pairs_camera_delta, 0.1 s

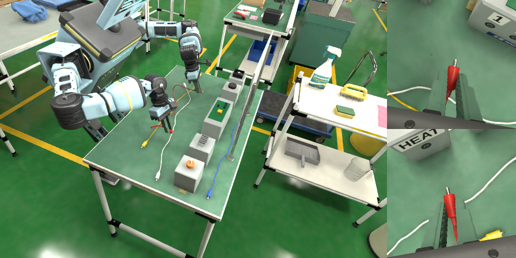R -107 -2 1012, 19 83 53, -54 54 -65, 13. L 26 -211 1256, 24 74 63, -17 67 -72, 13. Base. Camera 816, 10 -72 -69

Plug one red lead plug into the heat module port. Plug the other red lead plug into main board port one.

R: position x=+27 y=+22 z=+19 rotation rx=+0.7 ry=-5.0 rz=-4.8 grip=-13 | L: position x=+13 y=+41 z=-5 rotation rx=-0.8 ry=+5.8 rz=+5.5 grip=-13 | base forward=+0 left=+0 turn_left=+0.0
